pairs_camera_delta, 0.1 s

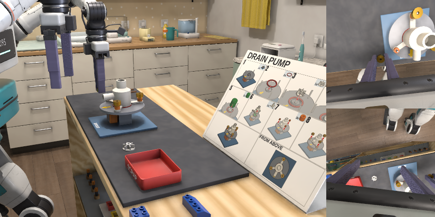R -266 -83 873, 0 95 32, -4 -32 95, 128. L -219 -71 1153, 1 95 32, 40 29 -87, 23. Camera 416, 0 -95 -32

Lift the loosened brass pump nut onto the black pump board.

R: position x=+0 y=+0 z=+0 | L: position x=-6 y=+2 z=+7 rotation rx=+0.0 ry=+8.4 rz=+3.3 grip=-23
